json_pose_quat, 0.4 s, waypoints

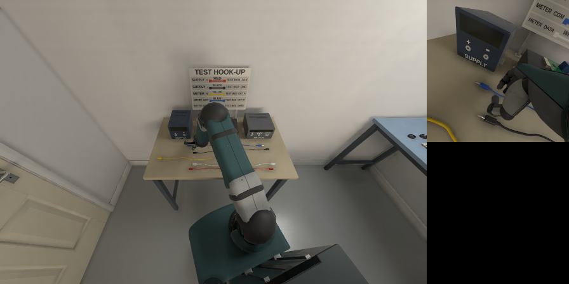R 675 63 30, 12 32 -94, 93 -37 0, 10, tips 18 29 106, 18 64 108, 6 43 75. Base. Head -20 50. Camera 12 146 840, 61 -22 -76, -34 -94 0
{"arm": {"position": [0.675, 0.063, 0.030], "rotation": [0.099, -0.814, -0.554, -0.143], "gripper": 0.010, "thumb": [0.018, 0.029, 0.106], "index": [0.018, 0.064, 0.108], "middle": [0.006, 0.043, 0.075]}, "base": [0.000, 0.000, 0.000], "head": [-0.348, 0.866]}

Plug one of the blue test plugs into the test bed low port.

{"arm": {"position": [0.706, 0.082, 0.013], "rotation": [0.098, -0.805, -0.568, -0.142], "gripper": 0.009, "thumb": [0.018, 0.028, 0.106], "index": [0.017, 0.065, 0.108], "middle": [0.006, 0.044, 0.074]}}
